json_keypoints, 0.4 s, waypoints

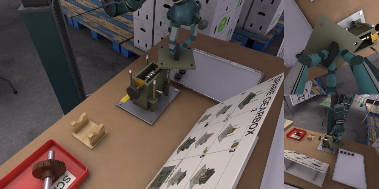R 352 -339 219, -5 2 -100, -96 26 6, 20, tips 0 -17 155, 17 10 157, -16 9 158. Base. Camera 120 -893 571, 14 69 -70, 98 -19 1
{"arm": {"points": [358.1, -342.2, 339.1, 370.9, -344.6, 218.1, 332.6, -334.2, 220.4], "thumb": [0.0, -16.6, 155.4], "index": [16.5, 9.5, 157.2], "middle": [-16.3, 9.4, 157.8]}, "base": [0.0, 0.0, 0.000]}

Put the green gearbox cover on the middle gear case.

{"arm": {"points": [291.9, -354.9, 340.5, 296.3, -357.8, 220.0, 277.4, -342.0, 221.5], "thumb": [0.0, 14.9, 138.0], "index": [0.5, -0.4, 149.7], "middle": [-1.4, 0.4, 151.1]}}
